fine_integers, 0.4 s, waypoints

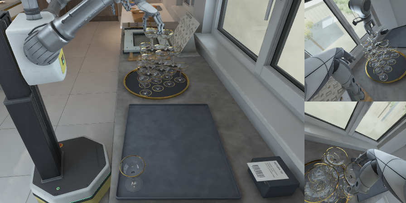R 621 -14 355, 0 0 -100, 64 -77 0, 80, tips 11 7 134, 24 104 137, 7 103 135, -11 101 131. L 517 348 384, 23 -21 -95, -71 63 -31, 104, tips 9 10 133, 25 -112 135, 6 -113 135, -11 -113 131. Base. Camera 249 -1123 704, 26 77 -58, 95 -32 0
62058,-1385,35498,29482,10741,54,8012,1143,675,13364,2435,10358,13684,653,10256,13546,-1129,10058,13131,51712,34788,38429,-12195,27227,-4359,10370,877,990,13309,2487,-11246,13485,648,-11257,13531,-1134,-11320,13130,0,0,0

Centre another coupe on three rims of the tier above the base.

62364,-1242,34515,29416,10730,154,6536,687,1751,13291,2420,10270,13689,659,9522,13535,-1116,9967,13142,51684,34806,38434,-12192,27224,-4338,10370,877,988,13310,2492,-11248,13484,654,-11253,13532,-1134,-11319,13130,1,-12,2
